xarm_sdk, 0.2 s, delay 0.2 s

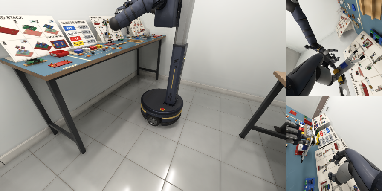R 700 -161 1103, 15 21 -97, 56 79 26, 34, tips 15 23 124, 23 71 125, 6 71 125, -10 40 66, -21 39 60. L 612 -25 1081, 100 0 -1, 0 97 -23, 4, tips 15 -34 124, 16 -62 125, 7 -43 68, -10 -41 60, -21 -40 55. Base. Camera -370 1203 1127, 39 -73 -55, -88 -48 2
right.set_servo_cartesian([700.2, -160.5, 1103.0, 165.2, 0.0, 144.8])
right.set_gripper_position(297)
right.move_thumb(14.6, 22.7, 124.2)
right.move_index(23.5, 71.1, 125.1)
right.move_middle(6.4, 71.3, 124.9)
right.move_ring(-9.6, 40.1, 65.9)
right.move_little(-21.5, 39.4, 59.8)
left.set_servo_cartesian([611.6, -25.0, 1081.2, -92.7, 76.9, -92.6])
left.set_gripper_position(33)
left.move_thumb(15.1, -33.7, 124.3)
left.move_index(16.2, -61.6, 124.6)
left.move_middle(6.5, -43.4, 67.7)
left.move_ring(-9.8, -40.8, 60.0)
left.move_little(-21.1, -40.2, 54.5)
base.move(0.0, 0.0, 0.0)

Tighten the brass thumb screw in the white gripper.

right.set_servo_cartesian([700.2, -160.0, 1103.0, 165.2, 0.0, 144.8])
right.move_thumb(14.6, 22.8, 124.2)
right.move_index(23.5, 70.4, 125.1)
right.move_ring(-9.6, 40.2, 66.4)
right.move_little(-21.3, 39.4, 59.9)
left.set_servo_cartesian([612.7, -25.3, 1081.0, -251.7, 88.8, -251.6])
left.set_gripper_position(0)
left.move_thumb(18.7, -43.7, 121.2)
left.move_index(16.3, -53.9, 122.7)
left.move_middle(6.6, -43.7, 62.8)
left.move_ring(-9.8, -42.8, 55.3)
left.move_little(-21.4, -42.0, 51.2)
base.move(0.0, 0.1, 0.0)
